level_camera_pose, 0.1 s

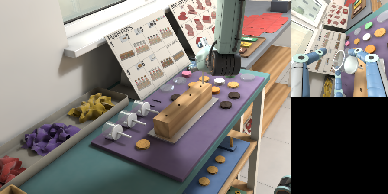R 157 450 1060, -10 32 94, 8 95 -31, 60, tips 0 -45 146, 31 15 146, -32 13 146. Base. Camera 651, -5 48 87, 99 10 0
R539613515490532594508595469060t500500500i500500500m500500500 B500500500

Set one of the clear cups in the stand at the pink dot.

R543614514493523597502597477045i481498494m519499494
